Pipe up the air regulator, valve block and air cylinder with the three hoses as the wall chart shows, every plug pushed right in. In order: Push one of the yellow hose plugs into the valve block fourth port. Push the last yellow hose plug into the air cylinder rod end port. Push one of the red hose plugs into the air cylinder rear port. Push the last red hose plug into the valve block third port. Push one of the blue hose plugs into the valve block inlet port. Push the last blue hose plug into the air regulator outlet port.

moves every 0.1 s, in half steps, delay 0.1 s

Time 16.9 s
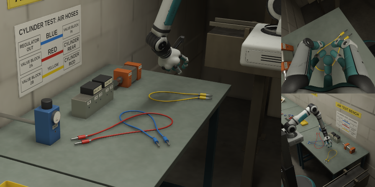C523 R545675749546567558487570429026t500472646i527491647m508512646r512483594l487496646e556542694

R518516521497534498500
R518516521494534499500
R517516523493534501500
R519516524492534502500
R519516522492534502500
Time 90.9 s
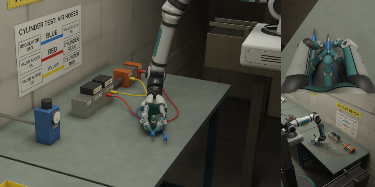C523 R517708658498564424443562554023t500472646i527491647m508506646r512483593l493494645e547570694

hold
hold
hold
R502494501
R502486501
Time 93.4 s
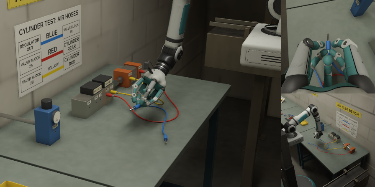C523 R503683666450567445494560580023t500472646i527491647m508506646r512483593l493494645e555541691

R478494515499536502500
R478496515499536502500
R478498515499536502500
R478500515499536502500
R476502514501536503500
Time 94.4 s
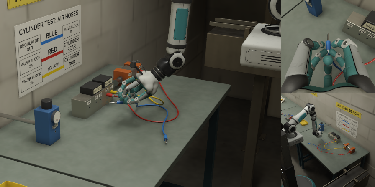C523 R488685675425566490545562565023t500472646i527491647m508506646r512483593l493494645e550543678

R477516512501536503500
R477518512502536501500
R475522511502536501500
R474526513501536503500
R474528513502534501500
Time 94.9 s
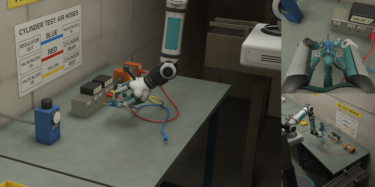C523 R481691679425564516563562546023t500472646i527491647m508506646r512483593l493494645e545550667

R475526511500530500500
R477522508500526500500
R482520508502516501500
R486518508500506500500
R494510506500502500500
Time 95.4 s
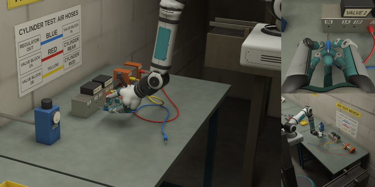C523 R475698681430564530571562534023t500472646i527491647m508506646r512483593l493494645e542558662

hold
hold
R502496501
R499498502
R487500507
R477500512
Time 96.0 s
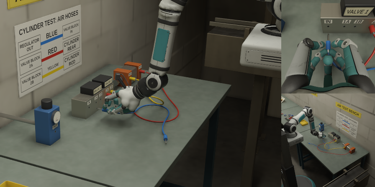C523 R474699682430564530571562534023t500472646i527491647m508506646r512483593l493494645e542559662

R473500515498500499500
R474500513
R481498510
R486498508
R487498507
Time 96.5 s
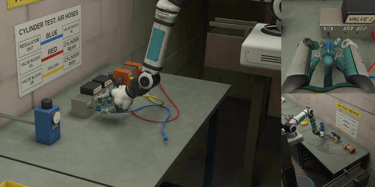C523 R467699685430565530571562533023t500472646i527491647m508506646r512483593l493494645e542561664

R487496507
R488494509
R488492509
R486492508
R482492508
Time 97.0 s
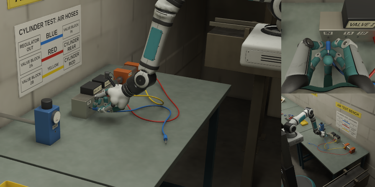C523 R464699686430565530572561533024t500472646i527491647m507508646r512483593l492496645e542562665

R481492510
R481492510
R478488511
R475488511
R472492514m490484488l519504487
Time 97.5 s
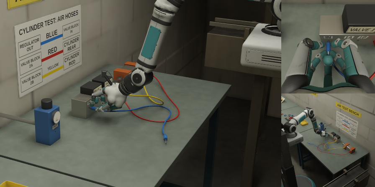C523 R461698687431566529572561533024t500472646i527491647m505511646r512483593l490499645e542562666

R469496515l519504488
R478498511m490484489
hold
hold
R490498506
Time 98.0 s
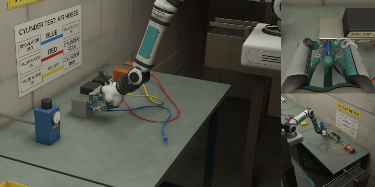C523 R458698688431566529572561533024t500472646i527491647m505511646r512483593l490499645e542563667

R498502503
R504504500
R507502499
R508502498
R508500498
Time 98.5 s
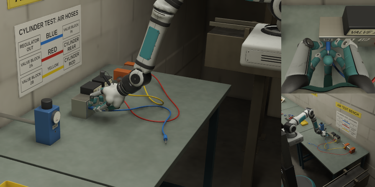C523 R459699688430565530572562533023t500472646i527491647m507507645r512483593l492495645e541563666

hold
Rl515510489
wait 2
Rm506508501l491497501
hold
Rl491497501
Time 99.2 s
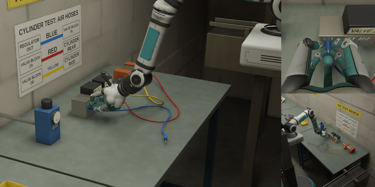C523 R460699688430565530571562533025t500472646i527491647m510508645r512483593l491494645e542563666

Rm503505500l493499500
R502498501m498500500l499502500
Rm496498500l502503501
Rm496498501
Rl502502501
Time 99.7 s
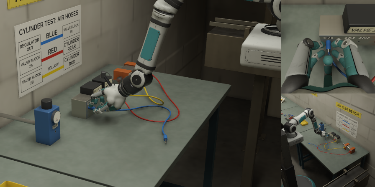C523 R460699688430565530571562533028t500472646i527491647m511513646r512483593l485494646e542563666

Rm498499500
Rl501501500
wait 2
R514490496
R523482492
R528474491500496500500
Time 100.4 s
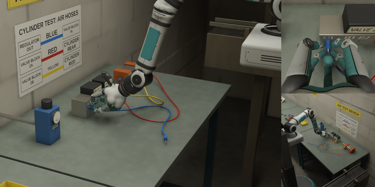C523 R462698687430565530571562533026t500472646i527491647m509511646r512483593l487496647e542561665

R530468492500492500500
R536462493500482500500
R538458494500472500500
R538458494500466500500
R538462494500464500500
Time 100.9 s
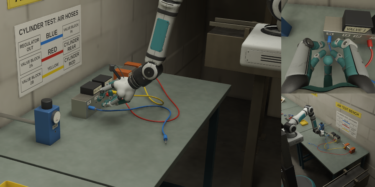C523 R470689684426565518565561545026t500472646i527491647m509511646r512483593l487496646e546549670

R538468494500464500500
R541474493500464500500
R541480493498462499500
R541484493498462499500
R542488494498464499500
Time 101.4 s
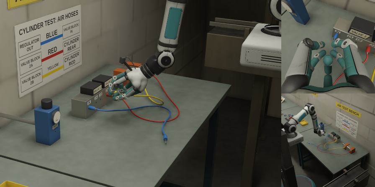C523 R481681681425565492546561564026t500472646i527491647m509511646r512483593l487496646e552541681

R541490496501464498500
R540492495501462498500
R538494494498462499500
R537494496498464499500
R539496497501464498500
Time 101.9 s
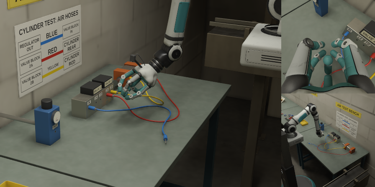C523 R492679678433566467522561576026t500472646i527491647m509511646r512483593l487496646e556539690

R540498495501464498500
R538498494501464498500
R538500494500464500500
R536500493500464500500
R538502494498464499500
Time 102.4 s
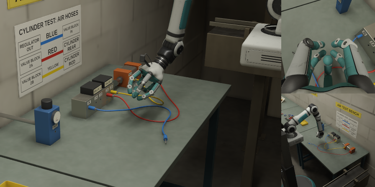C523 R502679676448567447495559580026t500472646i527491647m509511646r512483593l487496646e559539696

R539504492498464499500
R539506492500464500500
R540506490500464500500
R540510490498464499500
R540514490497464501500
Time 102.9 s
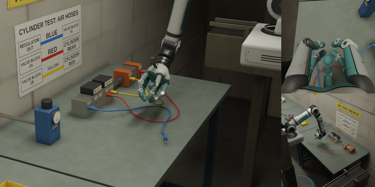C523 R513681673469567433469560574026t500472646i527491647m509511646r512483593l487496646e559542700

R539522492497464501500
R539526492497464501500
R538534489497466501500
R535536490497468501500
R530532492498476499500
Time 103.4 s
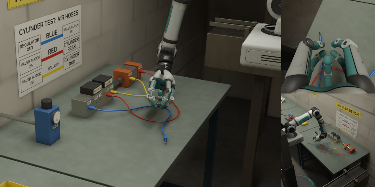C523 R524689670493565424446561558026t500472646i527491647m509511646r512483593l487496646e556552702

R522524494498484499500
R514512496
hold
hold
hold
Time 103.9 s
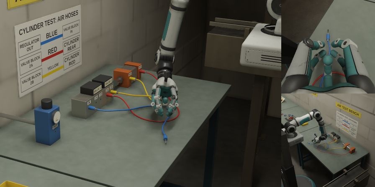C523 R528693669501564423440562551026t500472646i527491647m509511646r512483593l487496646e555556702

hold
hold
R501500498
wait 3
R502508480502500501500
R503518458503500499500
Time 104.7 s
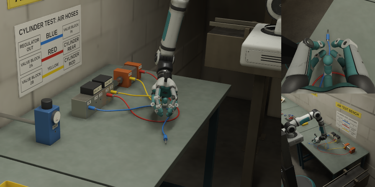C523 R528694668501564423440562551026t500472646i527491647m509511646r512483593l487496646e554556700

R504526445503502499500
R503530442
R504532452499502502500
R503528467497502501500
R504524481
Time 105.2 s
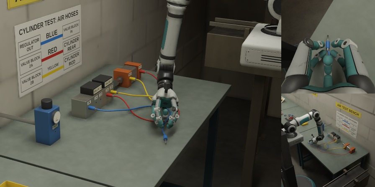C523 R529702654500565424441562553026t500472646i527491647m509511646r512483593l487496646e548562693

R503520490
R503518495
R502516497499500502500
R503510499
hold
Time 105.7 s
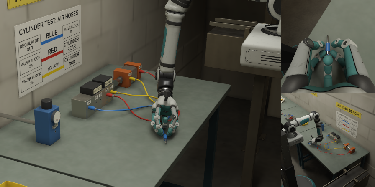C523 R529708652500564423441562552026t500472646i527491647m509511646r512483593l487496646e547568692

hold
hold
hold
hold
Rm490487492l516505492
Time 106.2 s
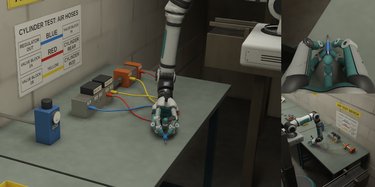C523 R529708652500564423441562552026t500472646i527491647m509511646r512483593l487496646e547567692

hold
Rm490487491l516506491
Rm487487488l517508487
Rl516509487
hold
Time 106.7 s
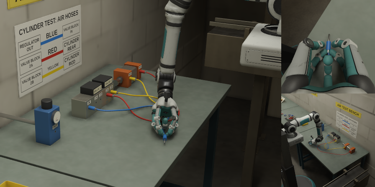C523 R529708652500564423441562552023t500472646i527491647m508506645r512483593l492495645e547567692

hold
Rm487489489
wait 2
R502496501
R502492501
R503486499
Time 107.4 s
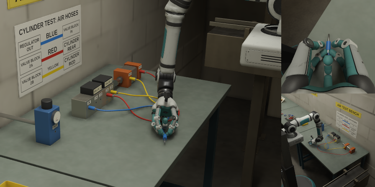C523 R529707652500564423441562552023t500472646i527491647m508506645r512483593l492494645e547567692

R503480499
R502468501
R502460501
R503470502
hold
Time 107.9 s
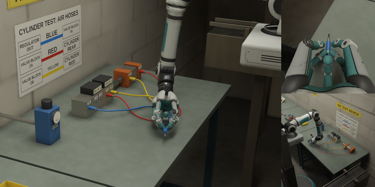C523 R529700652500564424441562552023t500472646i527491647m508506645r512483593l492494645e549560692

hold
hold
R495480497500506500500
R485458494501514498500
R478444490503522499500
R475438488503528502500
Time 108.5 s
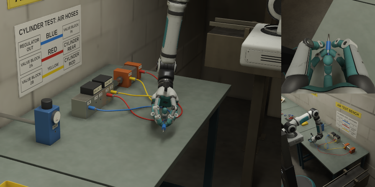C523 R526694651495565424446562557023t500472646i527491647m508506645r512483593l492494645e550552690

R468442487502532501500
R463454484503534499500
R460464482503536499500
R458472481500536500500
R456480480500534500500
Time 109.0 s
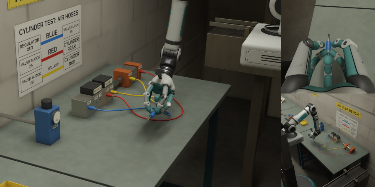C523 R515681646471567432467560573023t500472646i527491647m508506645r512483593l492495645e553539682

R456486480500534500500
R456488480499534502500
R458492481499534502500
R458494481499536502500
R458494481499536502500
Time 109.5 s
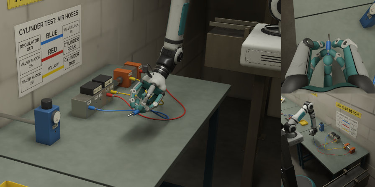C523 R501679641451567444493560579023t500472646i527491647m508506645r512483593l492495645e552536671

R459496479501534503500
R459498479501534503500
R458498481499536502500
R458498481499536502500
R460500482501534503500
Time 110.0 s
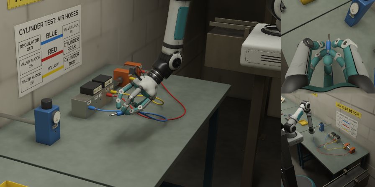C523 R488678636435566463519561577023t500472646i527491647m508506645r512483593l492495645e551537657

R458502481500534504500
R456502480500536504500
R456504480501536503500
R456506480501534503500
R454508479499534502500
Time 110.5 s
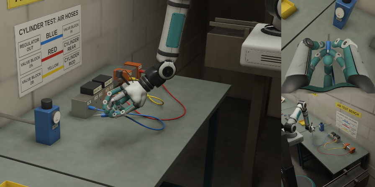C523 R476680631425565487541562567023t500472646i527491647m508506645r512483593l492495645e550542643

R453514478499536502500
R452518480502536501500
R451524481502536501500
R453532482500534500500
R455540486500532500500
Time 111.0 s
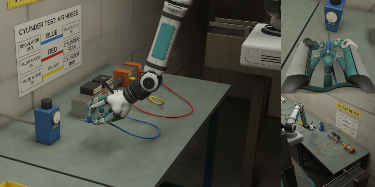C523 R462686625424564512561562549023t500472646i527491647m508506645r512483593l492495645e548554630

R458542490502530501500
R465538492500526500500
R472530496500518500500
R480522503500510500500
R487516507
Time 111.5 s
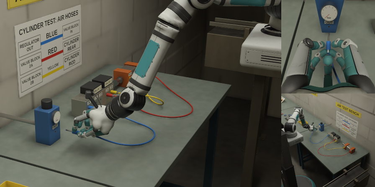C523 R451697623430565529571562534023t500472646i527491647m508506645r512483593l492495645e547571626

R494506506
R501500503
hold
hold
hold
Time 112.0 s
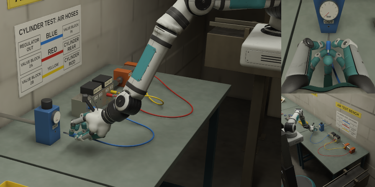C523 R450698624430565530571562534023t500472646i527491647m508506645r512483593l492495645e546572626

hold
hold
hold
R503496502
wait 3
R491500508500498500500
R478502515498496499500
R474502518498494499500
R476500514
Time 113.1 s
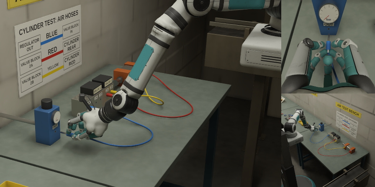C523 R445699626429565528571561535023t500472646i527491647m508506645r512483593l492495645e545574629

R482498511
R486496508
R489496508
R488496509
R488496509
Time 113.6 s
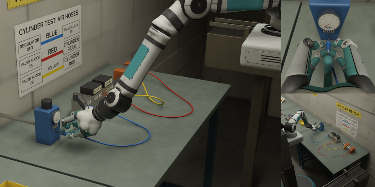C523 R440699629429565527570561536023t500472646i527491647m508506645r512483593l492495645e544577631

R488492509
R486490508
R483492509
R482494511
R485490510
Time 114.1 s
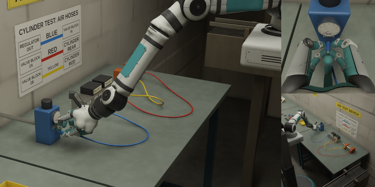C523 R437699630430566527571561536023t500472646i527491647m506508645r512483593l491496645e544578632

R481488513
R476488514
R473492515
R473498515
hold
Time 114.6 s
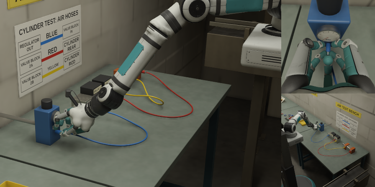C523 R434698631430566527571561536024t500472646i527492647m504511645r512483593l489499645e543581634

R486494508
Ri500498499
hold
R486494508501500503500
R485492510
R485490510
R482490511
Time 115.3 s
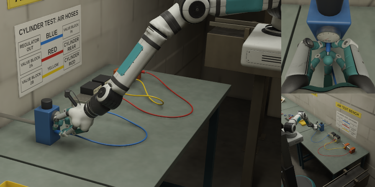C523 R434698631430566527571561536024t500472646i527492646m503511645r512483593l488499645e543581634

R482492511
R480494512
R480496512i500498502
hold
Ri500496503
